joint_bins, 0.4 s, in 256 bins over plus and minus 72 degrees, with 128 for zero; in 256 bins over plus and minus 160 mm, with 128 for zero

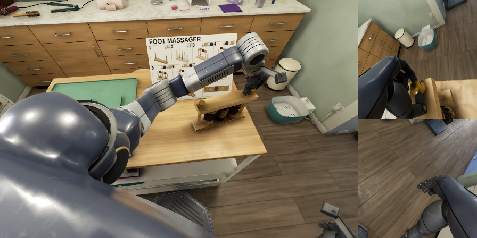R joints 35 -10 0 136 0 -100 0, 276 -329 888, -17 12 -98, 80 -56 -21, 96, tips 15 -12 123, 21 106 124, 4 106 125, -13 107 122, -28 104 102. L joints 12 67 -52 74 40 -82 20, 617 27 1017, -1 1 -100, -92 38 1, 12, tips 17 -28 107, 18 -65 108, 6 -44 64, -9 -41 57, -21 -40 52. Torso joints 596. Base. Head 33 56. Camera 92 39 1445, 47 31 -83, 55 -83 0

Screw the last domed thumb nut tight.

128 128 128 128 128 128 128 255 128 128 128 128 128 128 128 128 128 128 128 128 128 128 128 125 136 139 93 178 125 28 0 128 128 128 128 128 128 128 127 127 127 127 127 128 127 127 128 128 128 128 128 128
